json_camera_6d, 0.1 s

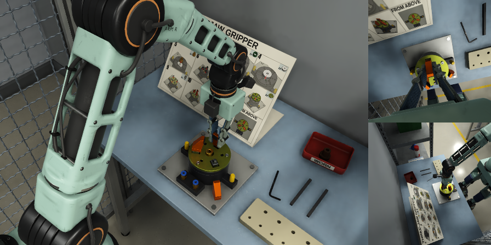R 92 42 963, -1 67 74, 74 50 -45, 17. Base. Camera 867, 1 -67 -74
{"arm": {"position": [0.092, 0.042, 0.963], "rotation": [0.675, -0.545, 0.498, 0.738, 0.503, -0.450], "gripper": 0.017}, "base": [0.000, 0.000, 0.000]}

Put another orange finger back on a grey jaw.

{"arm": {"position": [0.092, 0.043, 0.965], "rotation": [0.675, -0.545, 0.498, 0.738, 0.503, -0.450], "gripper": 0.000}, "base": [0.000, 0.000, 0.000]}
